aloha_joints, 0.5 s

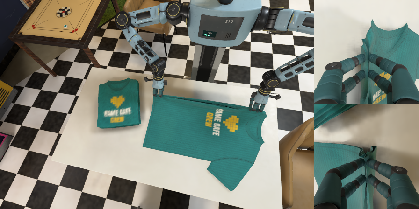R joints 56 83 -90 134 44 -60 -116, 376 -288 77, 34 0 -94, -94 0 -34, 1, tips 18 -11 129, 19 7 128, -19 8 129, -19 -9 129. L joints -51 118 10 133 -137 42 86, 379 290 77, 34 0 -94, 94 0 34, 2, tips 19 10 129, 19 -8 128, -19 -8 129, -19 10 130. Torso joints 750. Base. Camera 870 -95 1064, -39 -17 -91, -21 97 -10
[-0.884, 2.056, 0.181, 2.325, -2.383, 0.732, 1.498, 0.02, 0.019, 0.010, 0.129, 0.019, -0.008, 0.128, -0.019, -0.008, 0.129, -0.019, 0.010, 0.130, 0.977, 1.450, -1.563, 2.334, 0.763, -1.039, -2.022, 0.01, 0.018, -0.011, 0.129, 0.019, 0.007, 0.128, -0.019, 0.008, 0.129, -0.019, -0.009, 0.129, 0.750, 0.000, 0.000, 0.000]

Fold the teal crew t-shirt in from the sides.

[-1.077, 1.946, 0.179, 2.363, -2.712, 0.791, 1.644, 0.00, 0.019, -0.011, 0.117, 0.019, 0.022, 0.108, -0.019, 0.022, 0.107, -0.019, -0.022, 0.107, 0.850, 1.483, -1.660, 2.377, 0.497, -0.953, -1.864, 0.00, 0.018, 0.011, 0.117, 0.019, -0.021, 0.109, -0.019, -0.023, 0.108, -0.019, 0.022, 0.108, 0.750, 0.000, 0.000, 0.000]
